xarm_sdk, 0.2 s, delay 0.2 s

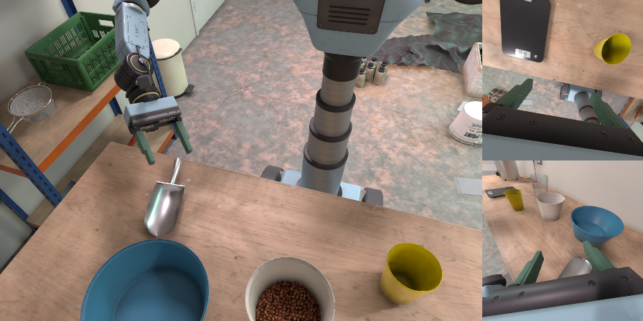R 489 -296 163, 61 65 -46, 79 -55 26, 77. L 460 359 246, 0 0 -100, 0 -100 0, 110. Camera 880 48 684, -60 -27 -75, -34 94 -7
right.set_servo_cartesian([489.3, -295.6, 162.8, 149.9, -58.2, 81.4])
right.set_gripper_position(598)
left.set_servo_cartesian([459.7, 358.9, 246.4, 179.9, 0.0, 0.0])
left.set_gripper_position(850)

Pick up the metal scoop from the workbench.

right.set_servo_cartesian([474.7, -321.4, 126.1, 171.6, -64.5, 49.2])
right.set_gripper_position(427)
